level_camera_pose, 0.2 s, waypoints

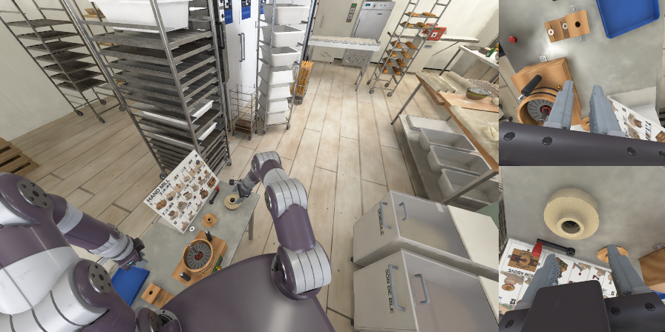R -75 847 546, -46 88 5, 23 17 -96, 68. L -406 698 169, 1 100 0, -68 1 74, 25. Base. Camera 979, 0 73 68, 100 0 0
R481712386454588505523517404068 L399675292501600500432501574025 B500500500

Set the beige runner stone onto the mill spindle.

R475718392448585507494504400068 L399675292500600500432500574025
